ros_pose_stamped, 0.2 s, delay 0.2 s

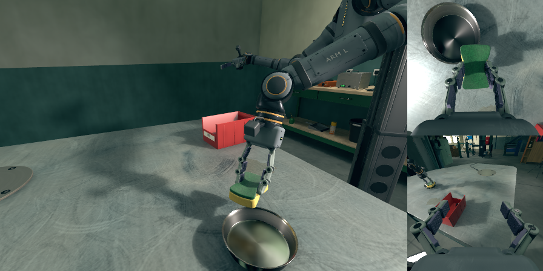R 656 -160 360, 33 92 -21, 94 -35 -6, 106. L 367 643 99, 16 31 -94, 97 -25 8, 43. Camera 310 1043 367, 38 -86 -35, -92 -39 -4
right_pose: {position: {x: 0.6559, y: -0.1603, z: 0.3602}, orientation: {x: -0.650, y: -0.429, z: -0.501, w: 0.377}}
right_gripper: {position: 0.1059}
left_pose: {position: {x: 0.3666, y: 0.6433, z: 0.0991}, orientation: {x: -0.773, y: -0.609, z: -0.161, w: 0.073}}
left_gripper: {position: 0.0434}

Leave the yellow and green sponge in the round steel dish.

right_pose: {position: {x: 0.6559, y: -0.1603, z: 0.3601}, orientation: {x: -0.650, y: -0.429, z: -0.501, w: 0.378}}
left_pose: {position: {x: 0.3375, y: 0.7199, z: 0.0946}, orientation: {x: -0.764, y: -0.619, z: -0.164, w: 0.078}}
left_gripper: {position: 0.0415}
